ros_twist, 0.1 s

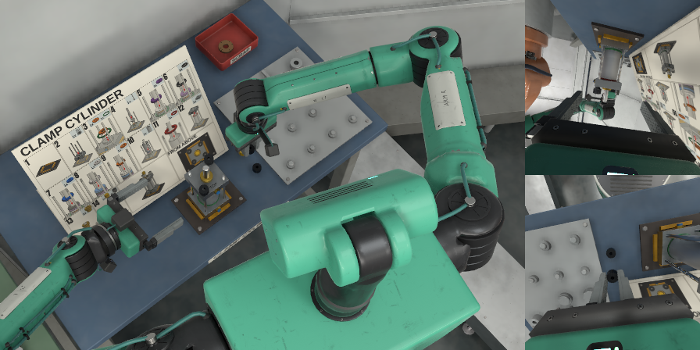R 533 -116 65, 1 0 -100, -21 98 0, 20. L 464 134 137, 26 -94 -21, 96 26 0, 110. Base. Camera -90 230 1436, 36 -22 -91, -46 -89 4

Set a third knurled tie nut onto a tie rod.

right_twist: {linear: {x: -0.024, y: 0.010, z: 0.185}, angular: {x: 0.01, y: 0.06, z: -0.26}}
right_gripper: {position: 0.012}
left_twist: {linear: {x: 0.000, y: 0.000, z: 0.000}, angular: {x: 0.00, y: 0.00, z: 0.00}}
left_gripper: {position: 0.110}
cmd_vel: {linear: {x: 0.000, y: 0.000}, angular: {z: 0.00}}
